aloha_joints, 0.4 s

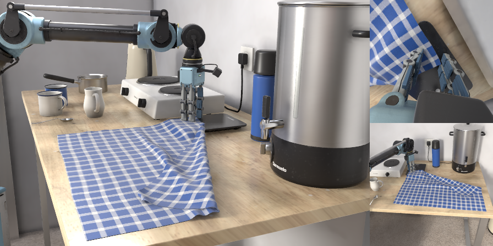R joints -25 40 92 0 89 -150, 1046 359 920, 0 0 -100, 10 99 0, 41. Camera 1556 -955 1273, -36 89 -26, 93 38 0
[-0.428, 0.702, 1.602, -0.002, 1.560, -2.613, 0.34]

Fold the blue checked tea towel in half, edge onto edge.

[-0.422, 0.697, 1.609, -0.002, 1.562, -2.618, 0.12]
